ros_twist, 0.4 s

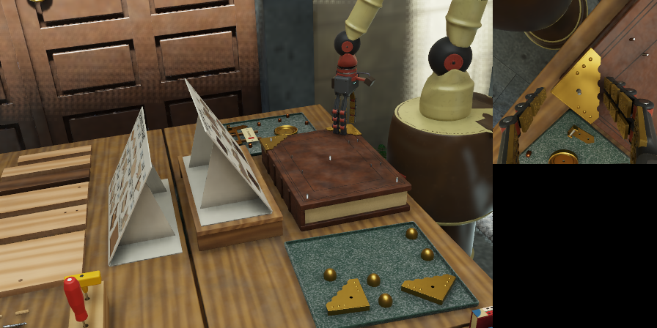R 295 -172 961, 0 0 -100, 84 54 1, 92. Base. Camera 1263 1250 1720, -34 -82 -46, -91 42 -7

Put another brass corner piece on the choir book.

twist: {linear: {x: 0.000, y: 0.000, z: 0.000}, angular: {x: 0.00, y: 0.00, z: 0.00}}
gripper: {position: 0.098}
cmd_vel: {linear: {x: 0.000, y: 0.000}, angular: {z: 0.000}}
